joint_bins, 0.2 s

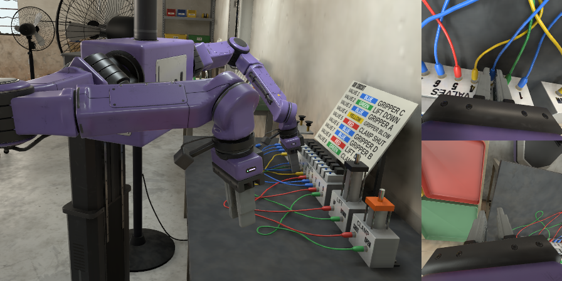R joints 143 91 41 122 -55 -100 17, 426 -360 213, 14 14 -98, -70 72 0, 23. L joints 120 75 30 118 -99 -62 91, 449 378 44, 26 11 -96, -39 92 0, 12. Torso joints 831. Base. Camera 554 -974 541, -29 91 -30, 95 32 5

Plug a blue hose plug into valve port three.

128 128 128 128 128 128 128 63 127 126 128 126 129 129 127 0 128 128 128 128
